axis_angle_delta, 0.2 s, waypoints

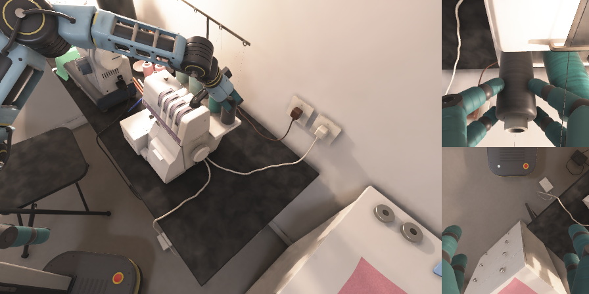R 347 27 487, 0 0 -100, 0 100 0, 112, tips 19 -66 131, 19 66 131, -19 66 131, -19 -66 131. L 553 569 244, 38 34 -86, -67 74 0, 25, tips 19 21 130, 19 -20 131, -19 -23 131, -19 25 131. Camera 538 48 734, 1 58 -82, 99 8 7

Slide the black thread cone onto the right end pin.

right position: 0.0 0.0 0.0; rotation: 0.71 -0.71 0.00 0.1
left position: 0.0 0.0 -0.1; gripper: 2.8; thumb: 0.0 0.3 0.0; index: 0.0 -0.3 0.0; middle: 0.0 -0.3 0.0; ring: 0.0 0.3 0.0
